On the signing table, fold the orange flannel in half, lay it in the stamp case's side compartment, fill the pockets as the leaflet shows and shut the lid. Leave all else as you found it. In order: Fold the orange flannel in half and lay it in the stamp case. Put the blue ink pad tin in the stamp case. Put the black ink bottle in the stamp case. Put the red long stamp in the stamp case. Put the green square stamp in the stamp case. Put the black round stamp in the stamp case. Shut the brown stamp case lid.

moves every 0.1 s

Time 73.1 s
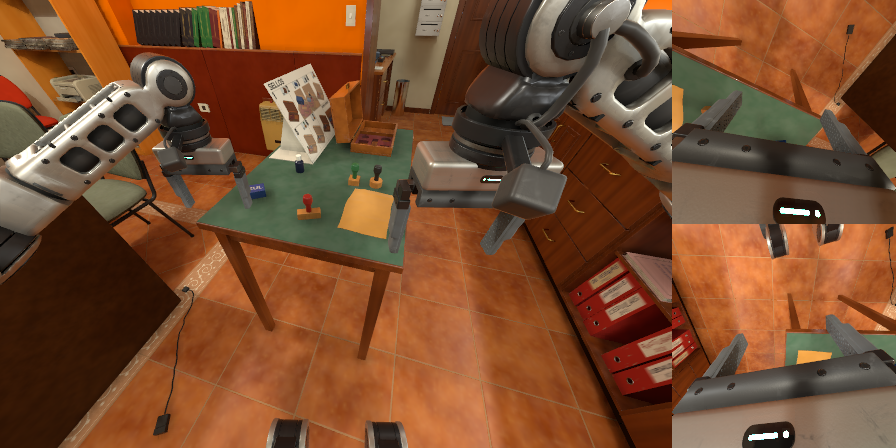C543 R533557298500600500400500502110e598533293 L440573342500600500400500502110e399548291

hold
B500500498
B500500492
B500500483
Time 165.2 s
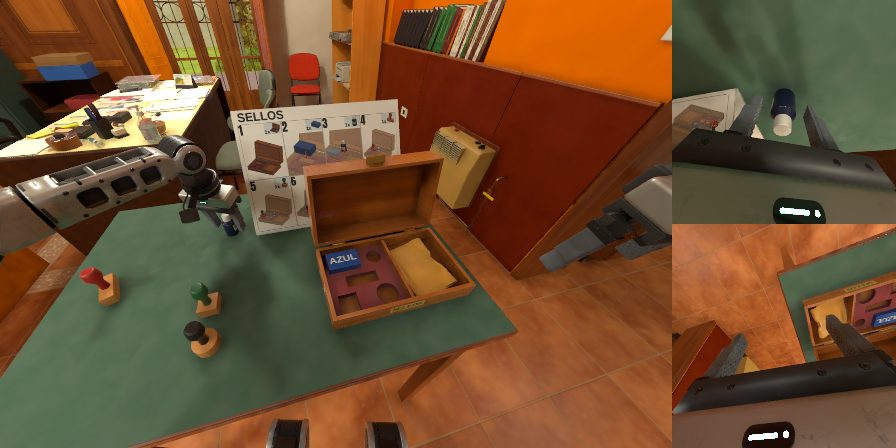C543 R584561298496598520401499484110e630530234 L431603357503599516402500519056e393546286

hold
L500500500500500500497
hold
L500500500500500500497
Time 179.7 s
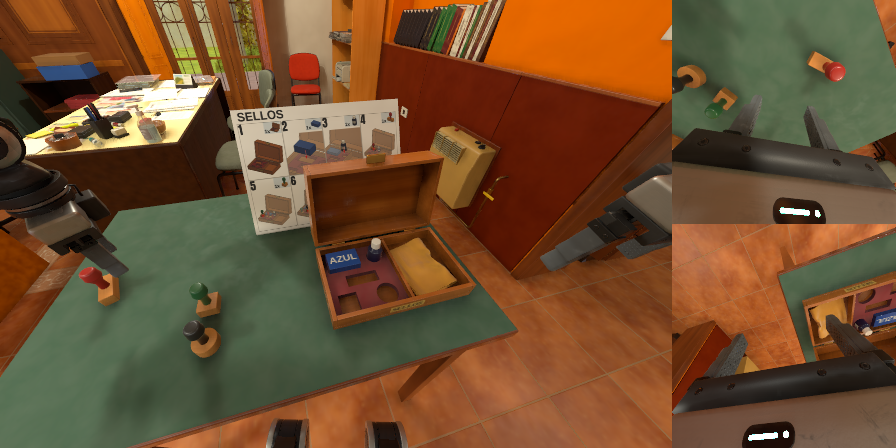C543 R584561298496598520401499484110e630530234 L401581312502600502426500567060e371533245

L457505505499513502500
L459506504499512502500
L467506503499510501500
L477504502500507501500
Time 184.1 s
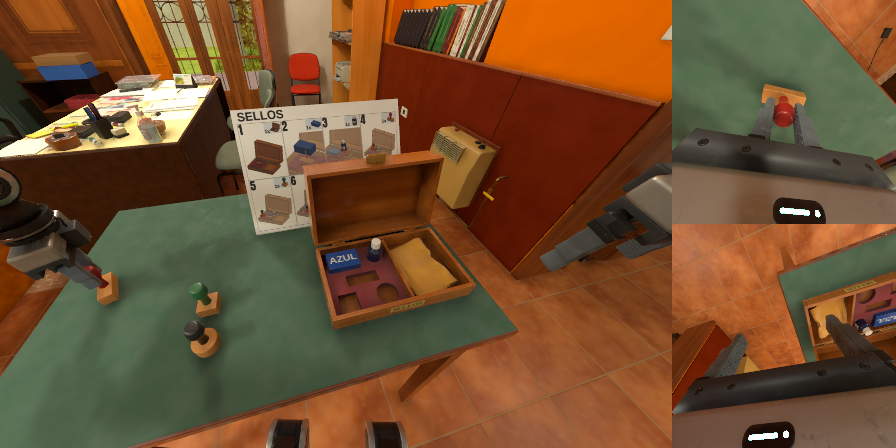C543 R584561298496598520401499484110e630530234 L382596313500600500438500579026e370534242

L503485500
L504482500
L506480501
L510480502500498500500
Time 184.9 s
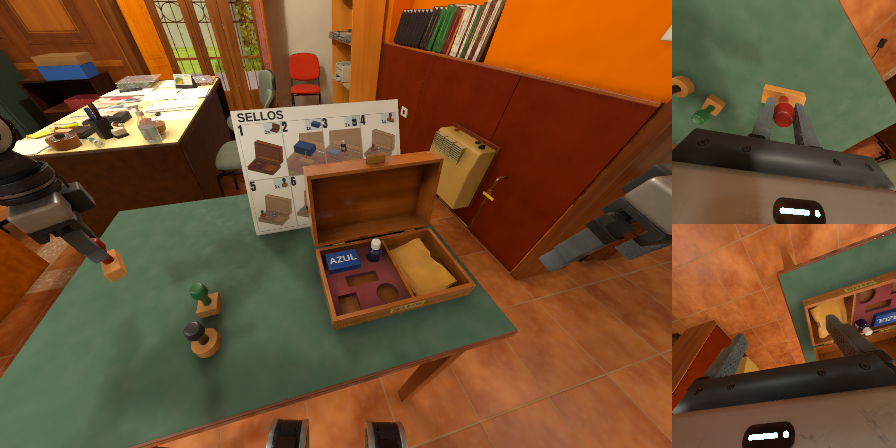C543 R584561298496598520401499484110e630531234 L397579315500600500427500569026e371534247

L545484504500486499500e504500523
L546488504500485500500e506501527
L544492502500485500500
L541495500500485500500
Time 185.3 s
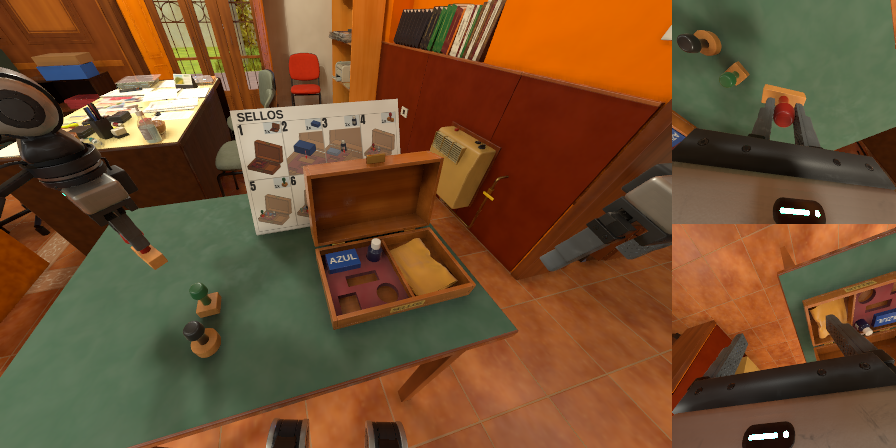C543 R584561297496598520401499484110e630530234 L417573316500600500414500551026e374533258

L539499499499485499500
L539501499500485499500
L541502497500485500500
L542502496500484500500
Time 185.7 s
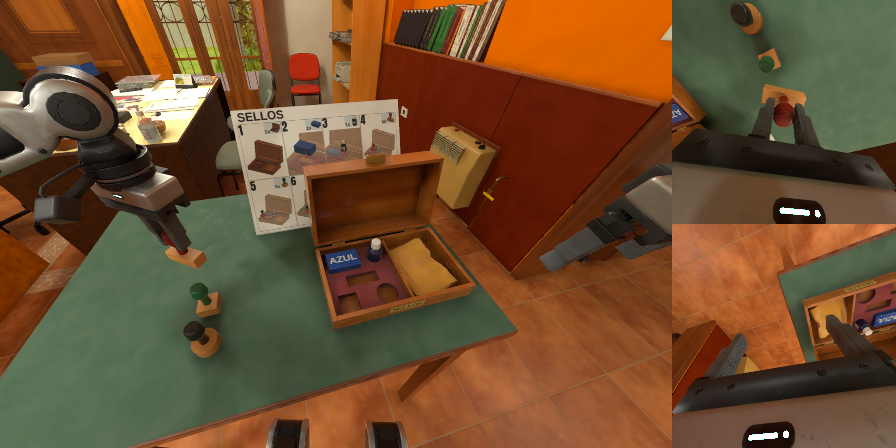C543 R584561298496598520401499484110e630530234 L434574315499600500405500530026e379535269

L542502496500484499500
L541501496500485499500e517498526
L542499495500486500500
L542497495500487500500
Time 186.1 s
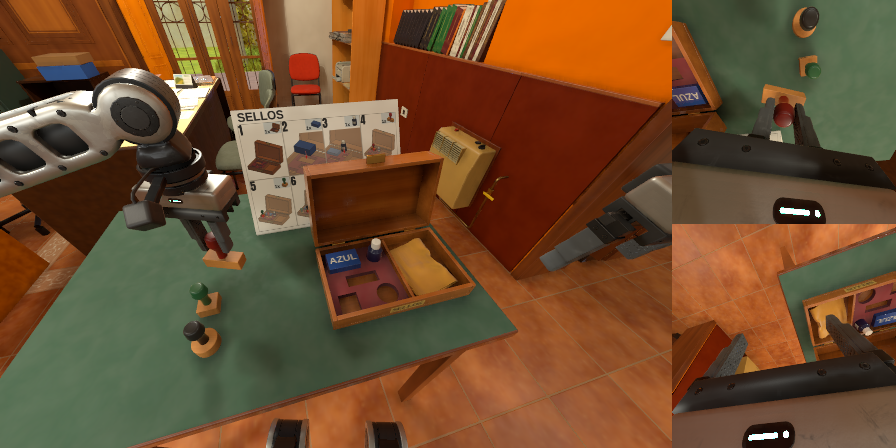C543 R584561298496598520401500484110e630530234 L452574313500600500400500509026e387534282

L539499496500488500500
L537501497500489499500
L538501498500491499500
L540500500500492499500
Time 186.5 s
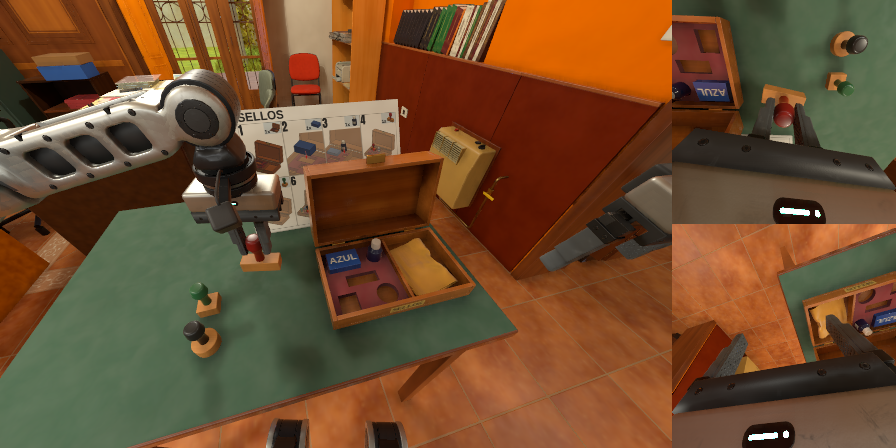C543 R584561298496598520401500484110e630530234 L469574312500600500400500494026e399535293

L541501503500493500500
L540503505500493500500
L538504504500494500500
L536504503500494499500
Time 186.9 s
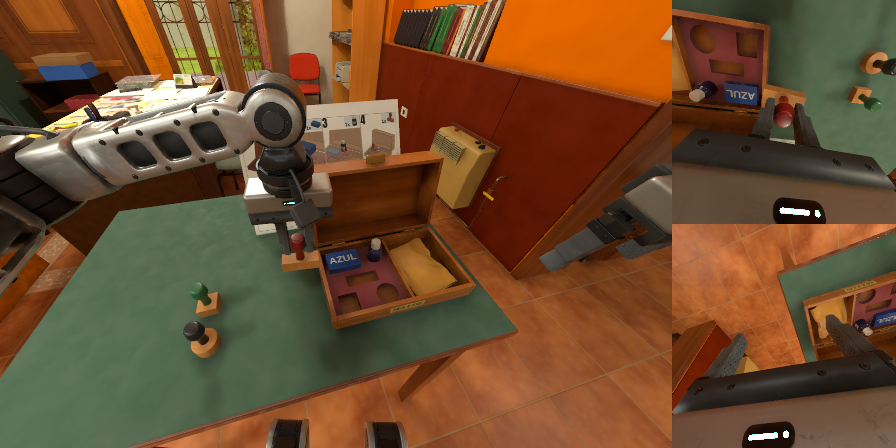C543 R584561298496598520401500484110e630530234 L486575314500600499401500484026e415535302

L536506503500495499500e533497512
L536509504500496500500e532500510
L534509505501496500500e531503508
L530508505e529503506
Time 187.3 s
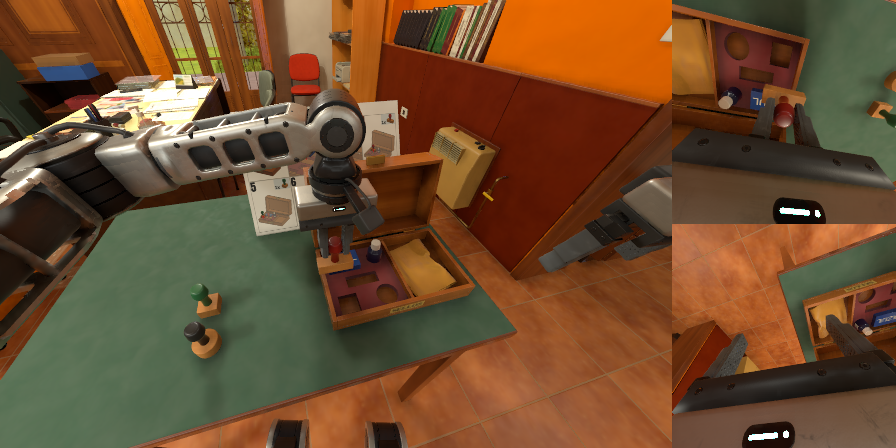C543 R584561298496598520401499484110e630530234 L501579316500600499403499477026e429535307

L525508504500499499500e524503504
L522507504500499499500e521501503
Re500500500 L519508504
L518509504
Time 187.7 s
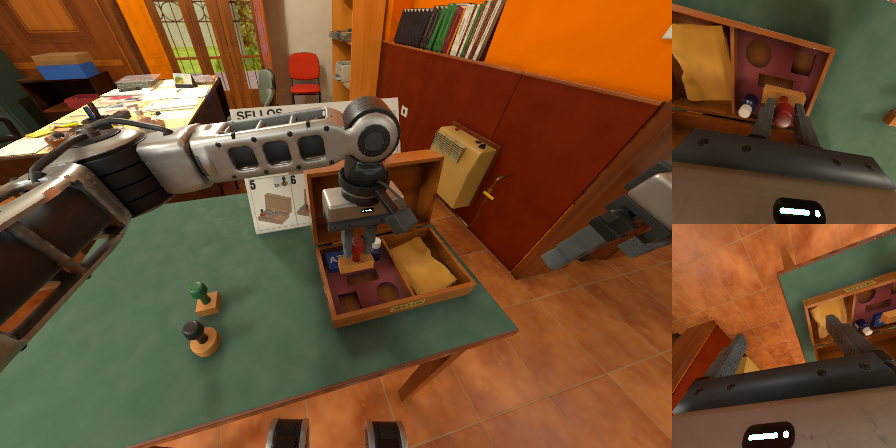C543 R584560298496598520401499484110e630531235 L511582317500600499403500476026e439535308

L515510503
L510511501
L505509500
L502508499
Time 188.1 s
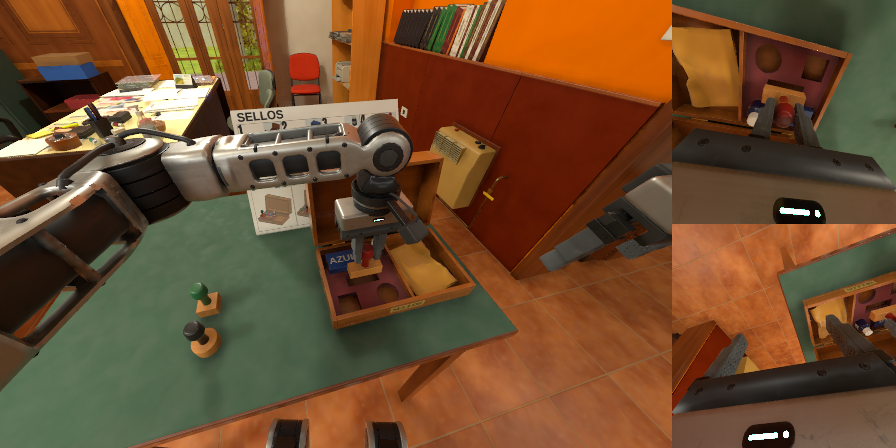C543 R584561298496598520401499484110e630530234 L514586318500600499403500476026e443537308

L500508499
L499507500
L499506501
L500504500
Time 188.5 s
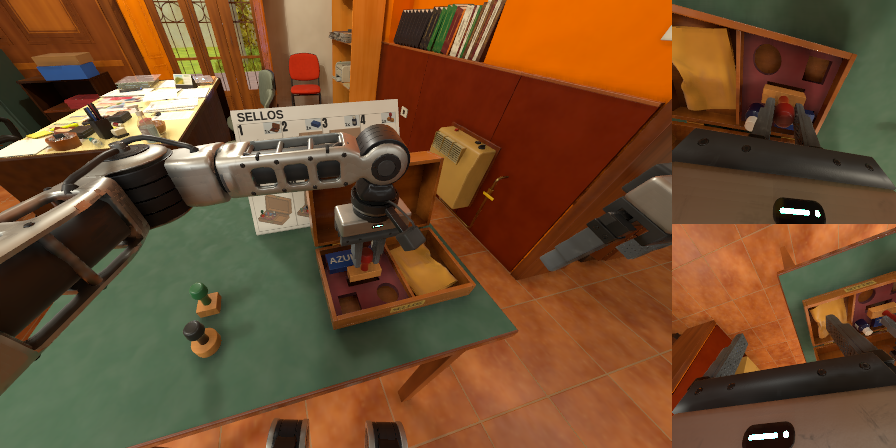C543 R584561298496598520401499484110e630530234 L514589318500600499403500476026e443539308

L500502500
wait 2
L500501500
L500502499
L499503498
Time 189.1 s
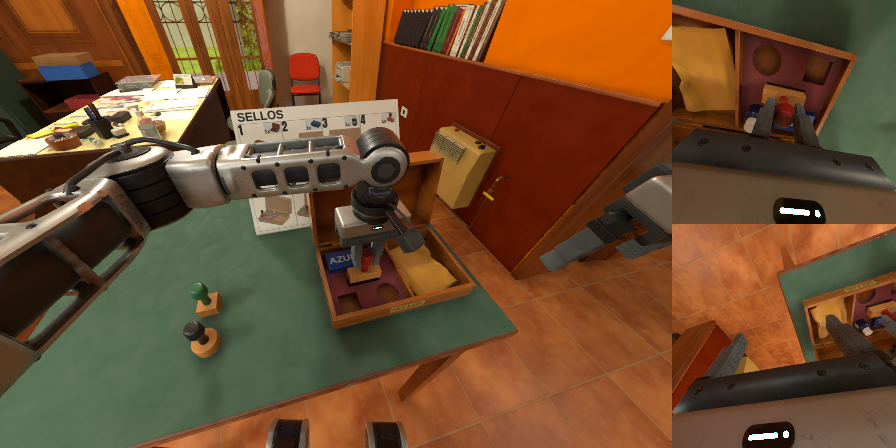C543 R584561298496598520401499484110e630530234 L514590318500600499403500476026e443540308

L499503499
L500503499
L500502500
L500501500
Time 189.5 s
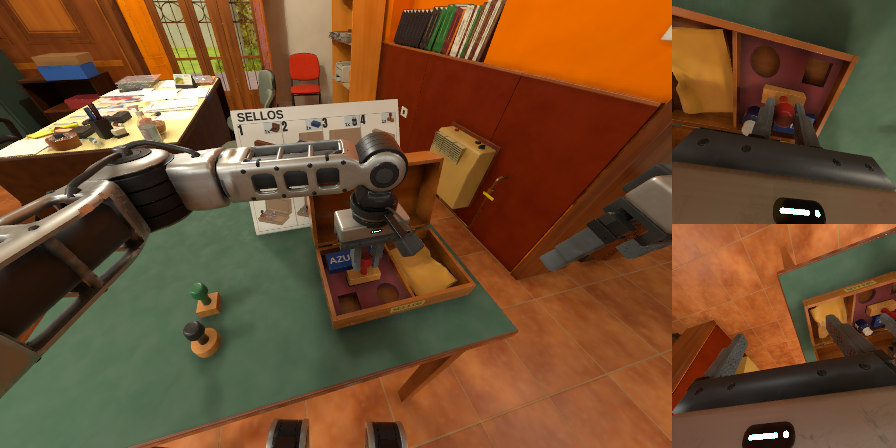C543 R584561298496598520401499484110e630530234 L514591317500600499403500476026e443540308

hold
hold
L500501500
hold
L500502500
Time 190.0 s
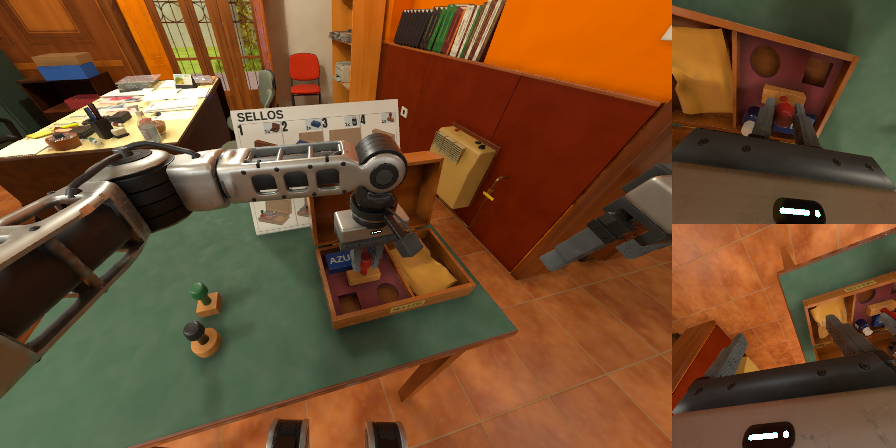C543 R584561298496598520401499484110e630530234 L514592317501600499403500476026e442541308

L500503500
L500503499
L500503499
hold
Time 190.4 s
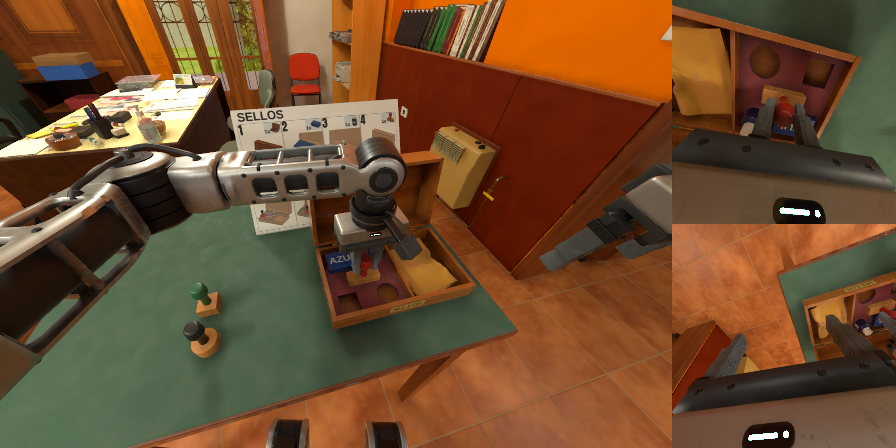C543 R584561298496598520401499484110e630530234 L514593317501600500403500476026e442541308

hold
hold
L500501499
L500502498
L500504499
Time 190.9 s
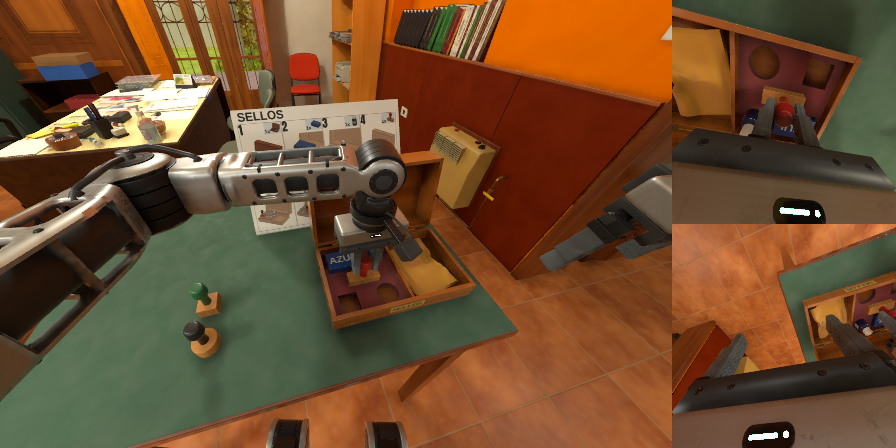C543 R584561298496598520401499484110e630530234 L514594317501600500403500476026e442542308

L500504500
L500504500
L500503500
hold
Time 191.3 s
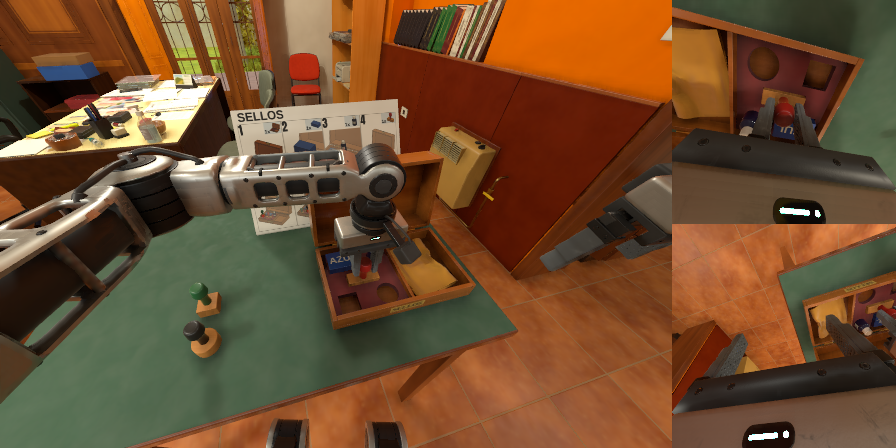C543 R584561298496598520401499484110e630530234 L514595317500600499403500476026e443542308

hold
L500501500
L500499501500500500526
hold
L500498500
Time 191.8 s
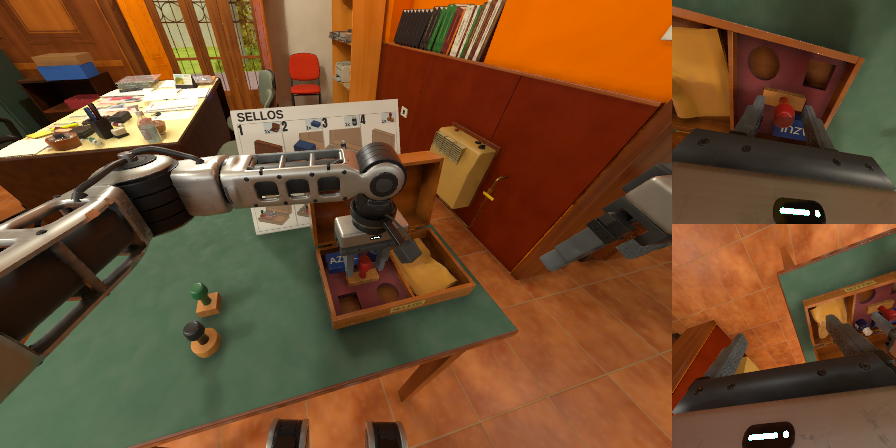C543 R584561297496598520401499484110e630530234 L514595317500600499403500476052e443542308

hold
hold
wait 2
L500496500
L500491500
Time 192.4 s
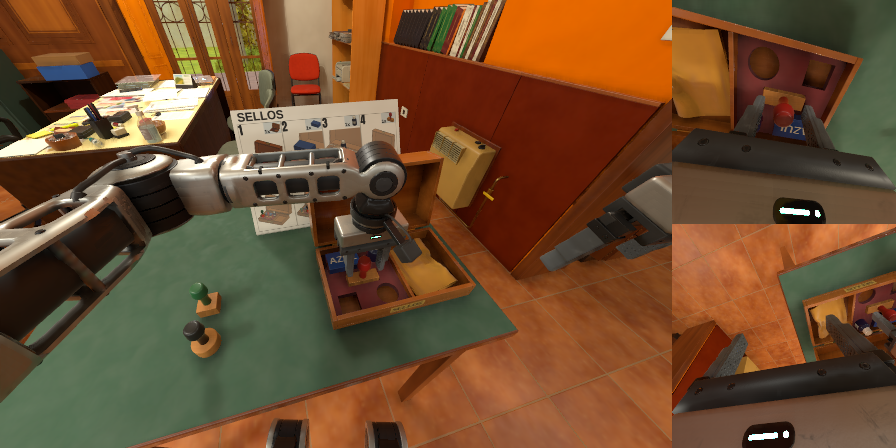C543 R584561298496598520401499484110e630530234 L514594317500600499403500476052e443542308

L500484500
L500479500
L499476499
L498478499
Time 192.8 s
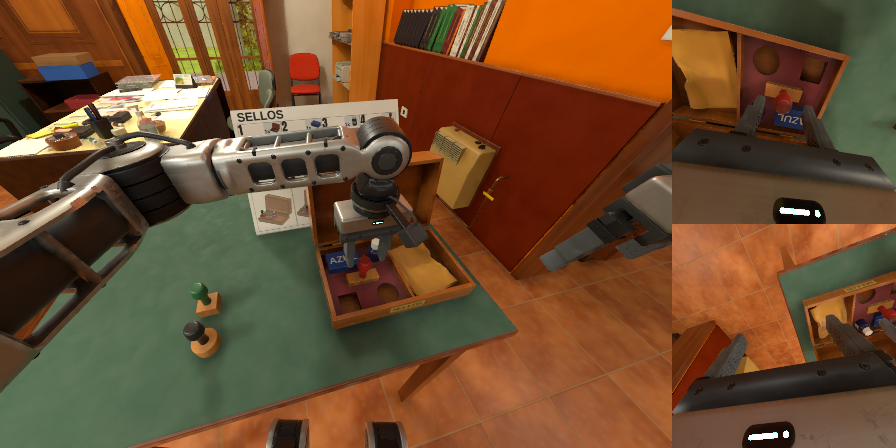C543 R584561298496598520401499484110e630530234 L514585317500600499403500476052e443538308

L498487500
L499496500
hold
L500500500
L499500500
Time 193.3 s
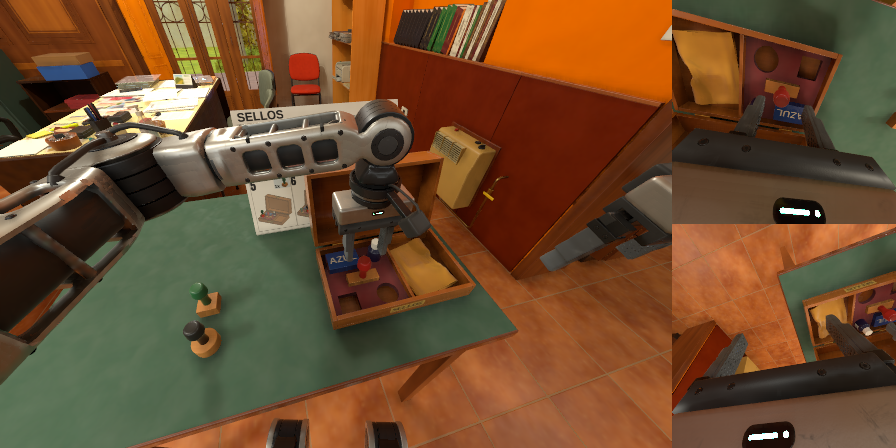C543 R584561298496598520401499484110e630530234 L513582317500600499403500476052e442536308

L495498499
L489497498
L480495497
L472493497
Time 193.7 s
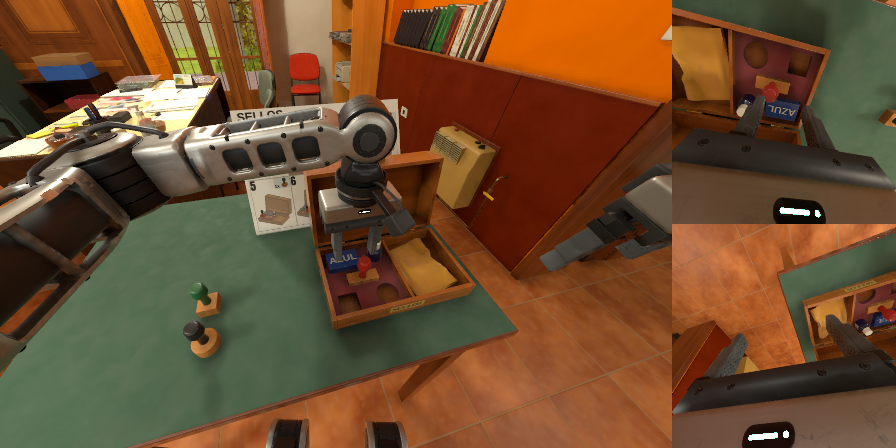C543 R584561298496598520401499484110e630530234 L507580316500600500403500476052e437536308

L468495497
L467497496
L467500495500499500500
L466501494
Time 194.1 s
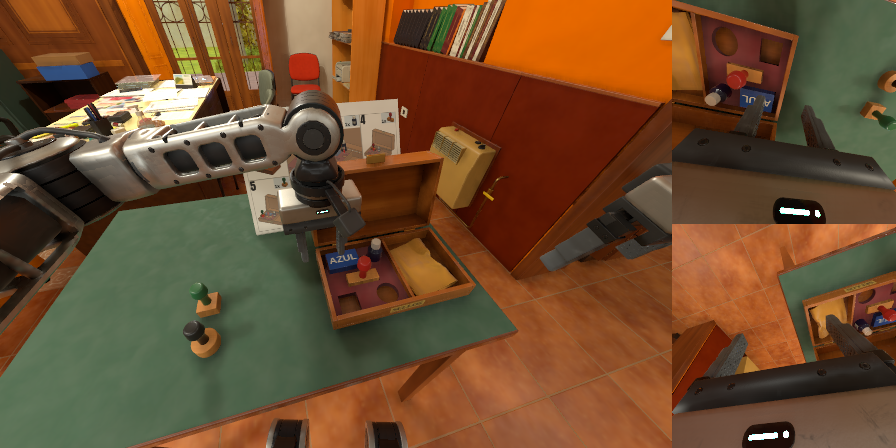C543 R584561298496598520401499484110e630530234 L493579314501600500403501475052e423536305

L464502494e464500487
L462501494e465497485
L462501494
L462501495499499500500
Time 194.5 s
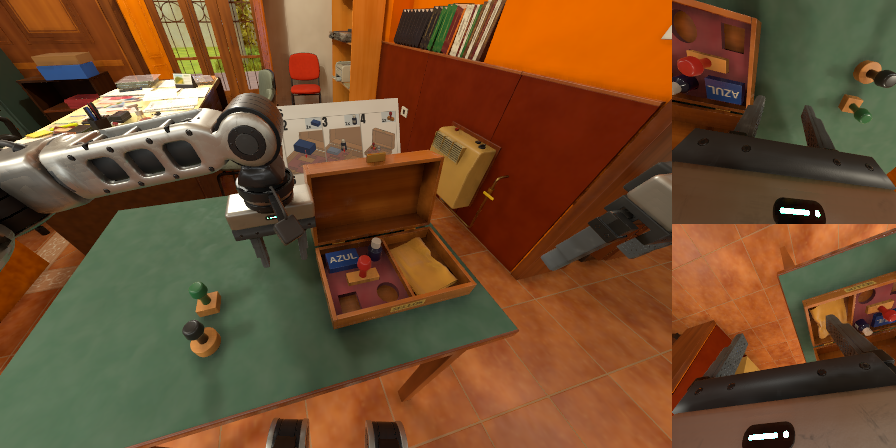C543 R584560297496598520401499484110e630530234 L476579311501600500403501475052e408536299

L462501495
L462502494500499500500
L461503495500499501500
L458505495500499501500
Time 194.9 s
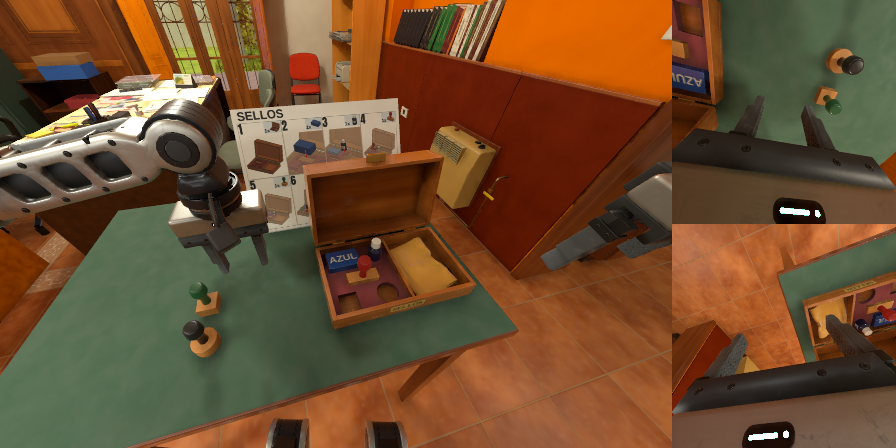C543 R584560298496598520401499484110e630530234 L459580309501600500404501473052e393537288

L455506493500499500500
L455506491500499500500
L462505492
L473504495500499501500
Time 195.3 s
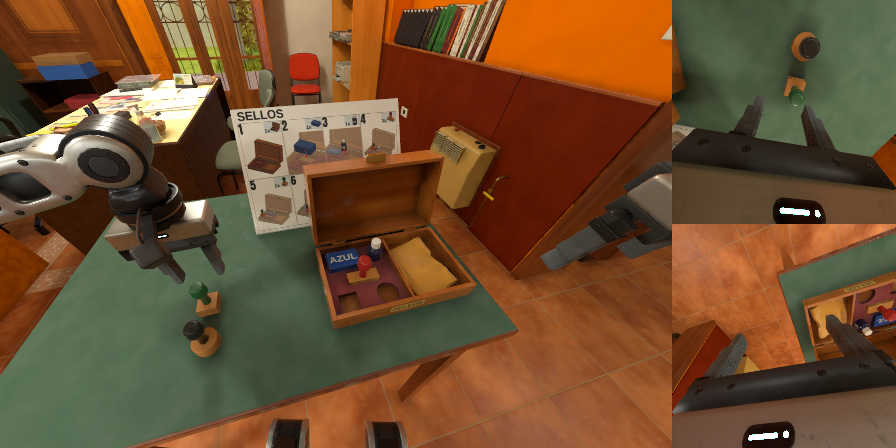C543 R584560298496598520401499484110e630530235 L442583306501600500404501472052e380537271

L486503498
L495501500
hold
hold
L499503500
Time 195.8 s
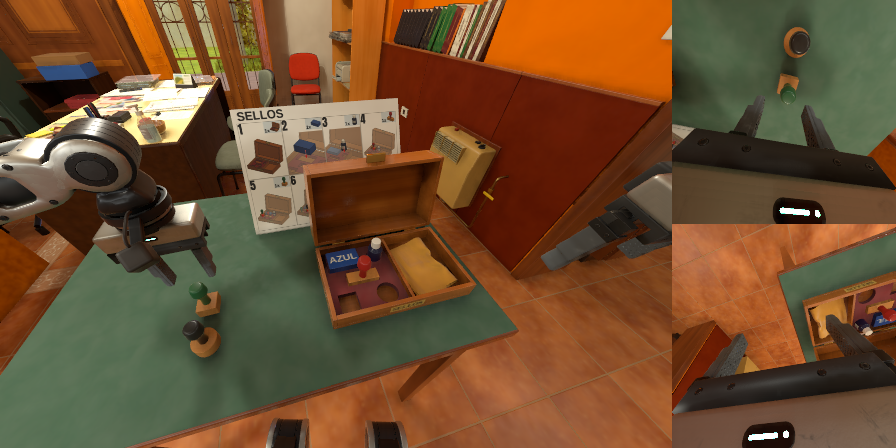C543 R584560298496598520401499484110e630530235 L439583305500600500404500472052e378537267

L498506499
L497510498
L497513498499500500500
L497514499
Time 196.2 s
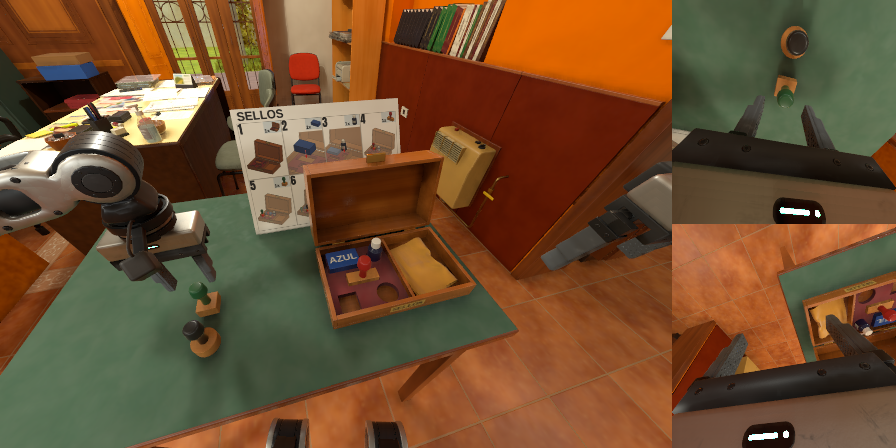C543 R584560298496598520401499484110e630530235 L438587305500600500404500472052e377538266

L498514500
L500513500e500500499
L501512500
L500512500
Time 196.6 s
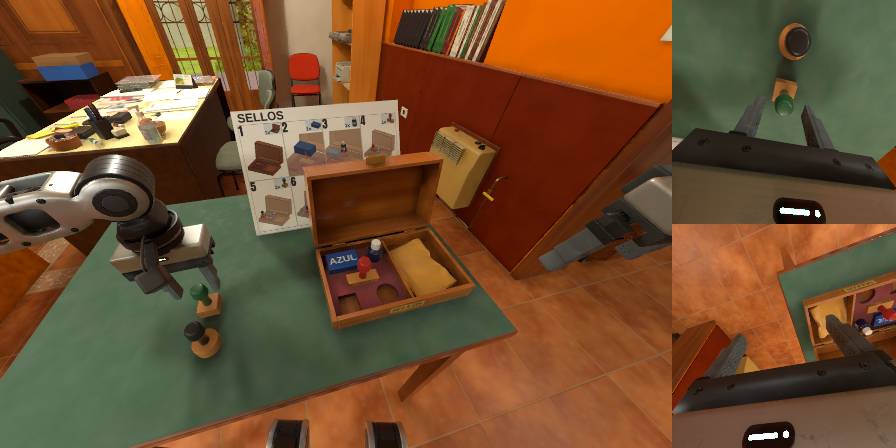C543 R584561298496598520401499484110e630530234 L438594305500600499404500472052e377540265

L499511501
L500508501
L501506499
L500503499
